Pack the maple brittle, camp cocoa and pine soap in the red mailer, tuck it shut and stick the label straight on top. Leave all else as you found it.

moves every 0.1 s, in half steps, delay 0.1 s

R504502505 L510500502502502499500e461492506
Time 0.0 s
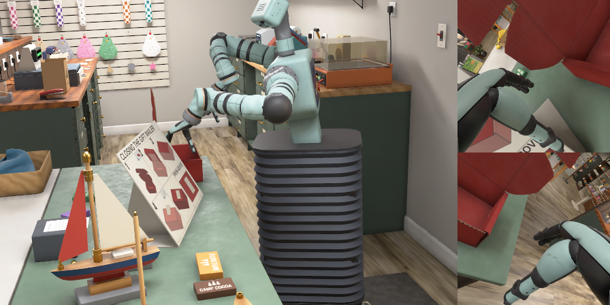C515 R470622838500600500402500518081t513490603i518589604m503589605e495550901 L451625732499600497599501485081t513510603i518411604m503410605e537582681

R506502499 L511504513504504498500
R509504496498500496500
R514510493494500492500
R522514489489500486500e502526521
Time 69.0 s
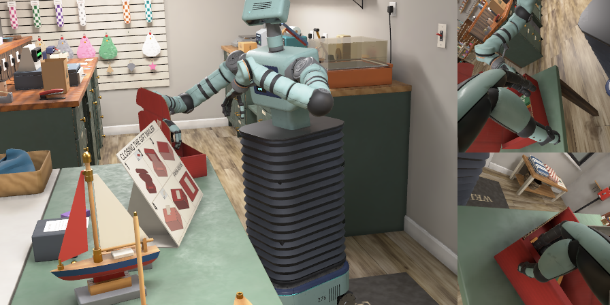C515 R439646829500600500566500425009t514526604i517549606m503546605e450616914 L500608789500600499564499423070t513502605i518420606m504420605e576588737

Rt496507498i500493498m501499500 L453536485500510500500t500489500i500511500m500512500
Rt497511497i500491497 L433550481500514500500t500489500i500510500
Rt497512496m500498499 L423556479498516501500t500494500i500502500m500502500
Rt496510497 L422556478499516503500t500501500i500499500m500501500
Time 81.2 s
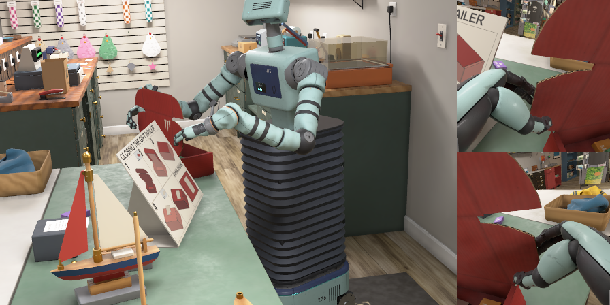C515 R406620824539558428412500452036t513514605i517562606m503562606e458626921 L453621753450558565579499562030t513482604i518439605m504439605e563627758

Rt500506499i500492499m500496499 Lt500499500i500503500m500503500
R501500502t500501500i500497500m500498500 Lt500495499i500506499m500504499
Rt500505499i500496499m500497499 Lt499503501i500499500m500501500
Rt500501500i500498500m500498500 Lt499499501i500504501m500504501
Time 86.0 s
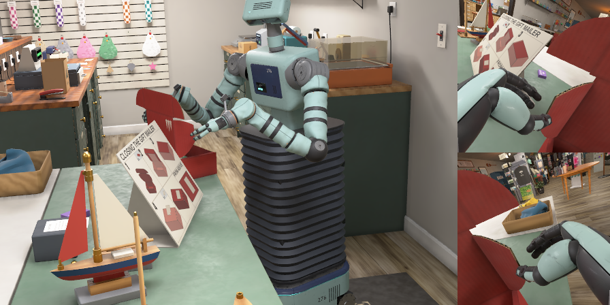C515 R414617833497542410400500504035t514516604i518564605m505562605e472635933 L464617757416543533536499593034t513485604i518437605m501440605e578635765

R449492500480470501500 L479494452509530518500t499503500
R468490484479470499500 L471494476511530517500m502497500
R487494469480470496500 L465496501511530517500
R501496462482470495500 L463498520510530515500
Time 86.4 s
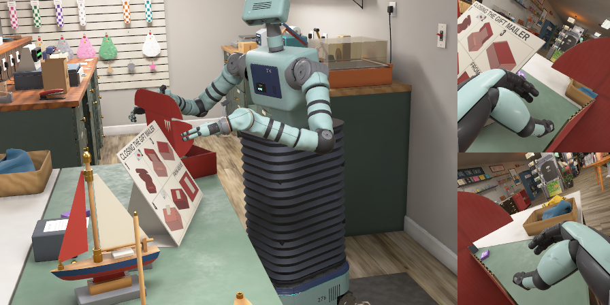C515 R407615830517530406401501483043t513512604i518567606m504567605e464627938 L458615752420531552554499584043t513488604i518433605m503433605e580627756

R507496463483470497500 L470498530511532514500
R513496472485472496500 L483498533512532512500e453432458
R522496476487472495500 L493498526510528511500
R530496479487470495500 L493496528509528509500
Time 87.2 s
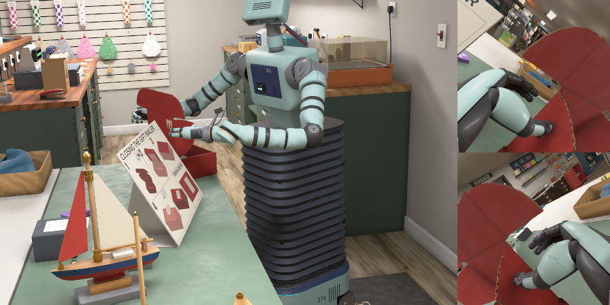C515 R414613818560507420420500440043t513512604i518567606m504567605e457623927 L450614763450507586586499550043t512488604i518433605m504433605e569621752

R519498480491476495500 L488500526510526506500t501501501
R514498489495486498500t500500501 L496498515504514505500
R508498498499496498500
hold
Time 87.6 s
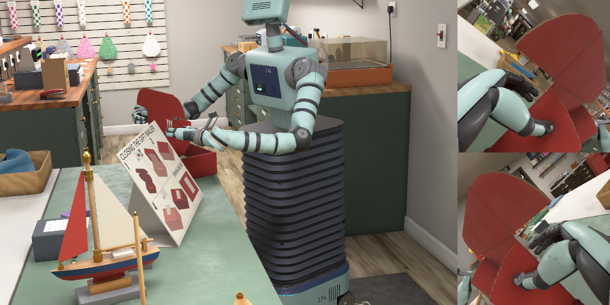C515 R417613814572500430430499428044t512511605i518567606m504567605e457625917 L448614767464500593593501536044t512489605i518433605m504433605e560624757

Lt501500500
R506500504499500503500 L504500505500500500500
R521506507495496512500 L519504511493504508500
R537510513489492519500t501501499 L534508519486508518500
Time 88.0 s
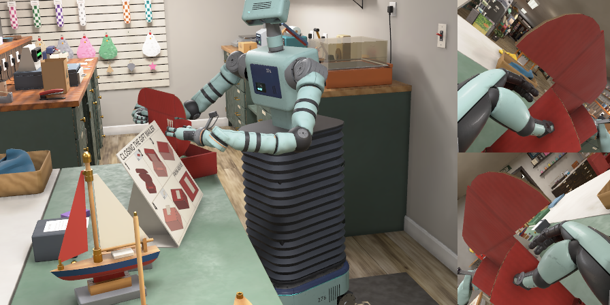C515 R418613815572501431431498428043t512511605i518567606m504567605e457625917 L448614768465500594594502535044t512489605i518433605m504433605e560624757

R543512519484492526500 L540510523484508526500
R541514520483494528500t500500499 L540512523483506528500t501500500
R536518518481498529500 L536516520481504529500
R530520516481498529500t499499500 L531520518481502529500
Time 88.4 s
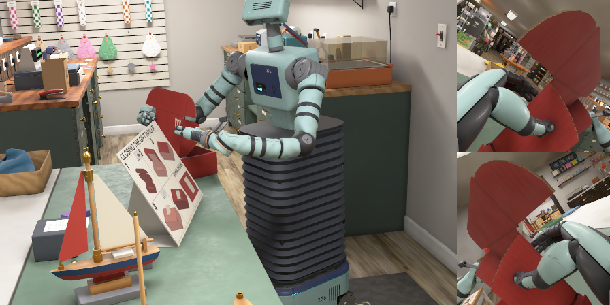C515 R426616819575507434437476426043t514512604i518568606m504567605e462631918 L456616772469507595593524528044t514489605i518433605m504433605e563630761

R527524514481498529500m499500500 L528524517481500529500t499500499
R525526515481500529500 L526526516479500530500
R525526515479500530500 L523526515482500531500
R524526513482500531500t498500500i500498499 L520528515481500529500
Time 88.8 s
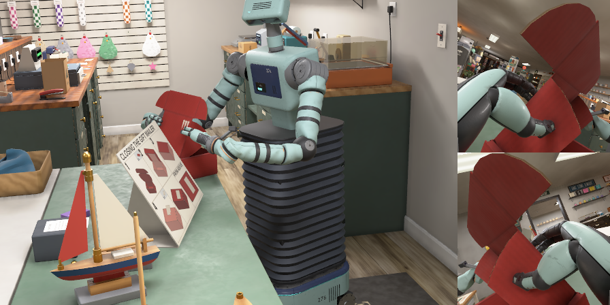C515 R432622822573514433447449432045t513511604i518568606m503568605e471638915 L462622776467515593583551522044t514489604i518432605m504432605e566638770

R520524510489498532500 L517524512476502523500t498500500
R516520510496496533500 L514518511472504516500
R513516509503494534500i500498500m500499500 L512514507468506511500
R511514508509494533500 L511512504466506508500t499499500
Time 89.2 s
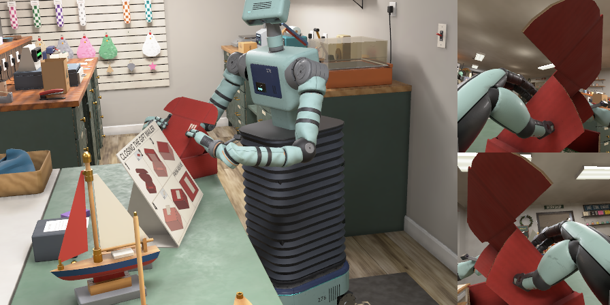C515 R435626824570526433461435434045t513511604i518568605m503568605e473639915 L465627778466527590576564510044t512489604i518432605m504432605e565639772

R508512507509496533500t499501501m500498501 L511510504465506506500
R507510505510496535500i499497501e462472485 L512508505464506504500t501499500
R510510506510494535500t501501500m501498500 L512506505464504504500
R511510508509494533500 L512508505465504506500i500501500
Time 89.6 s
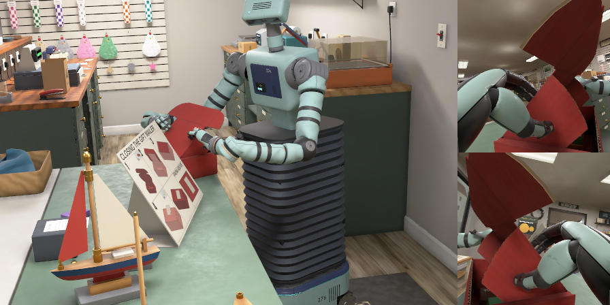C515 R436629825561551439484433428044t512511605i518568606m503567606e468636918 L467630778468551580573567486044t513488604i518432605m504432605e566636768

R510510506509494533500i500497500 L509508505465506506500
R507508505510494535500 L507508505465506506500
R507508505512496534500i500497499 L507508505467506505500
R509508505510496535500 L509508505466506503500
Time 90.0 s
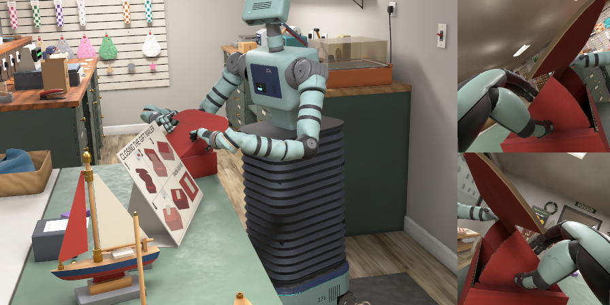C515 R437631826550567445502436424042t513512604i518567606m504566605e467634920 L468632779469567567570564468043t513488604i518433605m504432605e567634765

R509508505509494533500m499501500 L509506505464504504500
R509508505509494533500 L507506505465504506500
R509508505510494535500 L507506505465506506500
R508508503510494535500i500498500 L508506507465506506500
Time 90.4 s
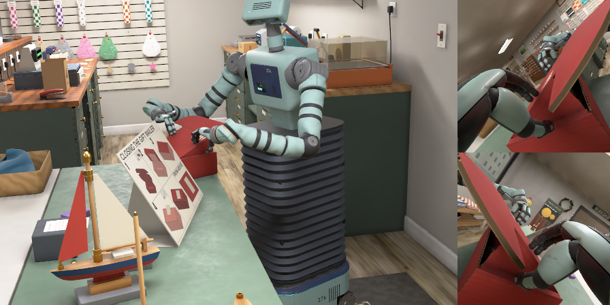C515 R437633827532581452521444420043t513512604i517567605m503567605e465632922 L469634779468582548566555450043t513488604i518433605m504432605e568632762

R508506503509494533500 L508506507465506506500
R509506505509496533500 L507506505465506506500
R511508504510496535500 L507504505465504506500
R511506504510494535500i501499500 L508506507465504506500
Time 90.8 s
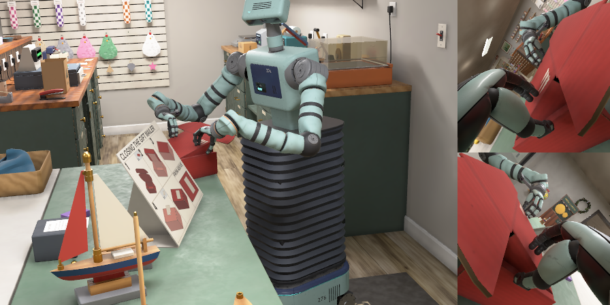C515 R438635828508591460539460417042t513512604i517566605m503567605e463630923 L470635779466591523561540432043t513488604i518433605m504432605e568630760

R511504504509494533500 L508504507465506506500
R511504504509494533500 L508504507465506506500
R510504502509494533500 L508502507467504505500
R512502503509494533500i501499501 L507502510466504503500
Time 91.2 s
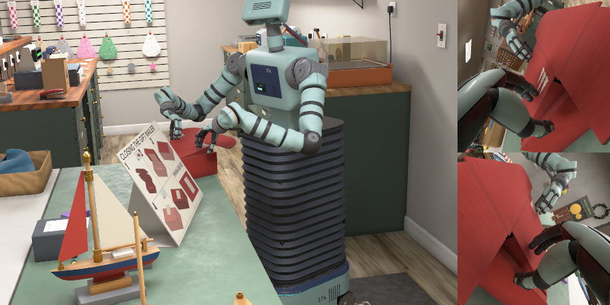C515 R439636828489593465549475417043t513512604i518567605m503567605e462629924 L471636780463593503557525422043t513488604i518433605m504432605e569628758

R511502504510494535500e493498472 L507502510464506504500
R511502504509494533500e494500470 L509502509465506506500
R511502504509496531500 L509502509470506506500
R511504504509496527500 L506504508473504504500
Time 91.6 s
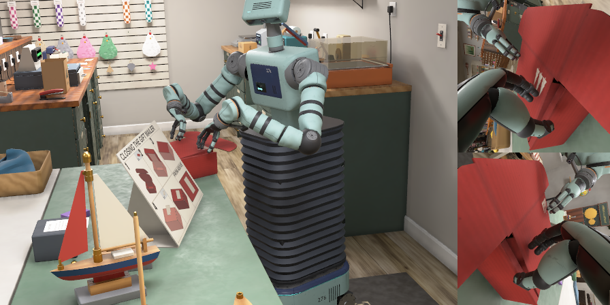C515 R441636829464589471557497418043t513512604i518567606m503567605e462629924 L472637781459589478553504415043t513488604i518433605m504432605e568627757

R508502503505498515500i500500499 L503502505483502502500
hold
hold
hold
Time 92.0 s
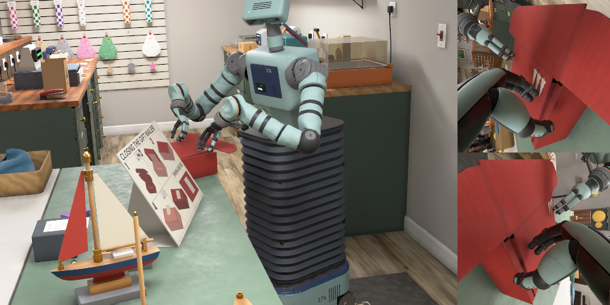C515 R441636829458587473558502418042t513512604i518566605m503567605e462629924 L472637781458586472552498415043t513488604i518433605m504432605e567627757

Ri500501500
hold
L504502503
hold
L504502503i501499501
L504502503
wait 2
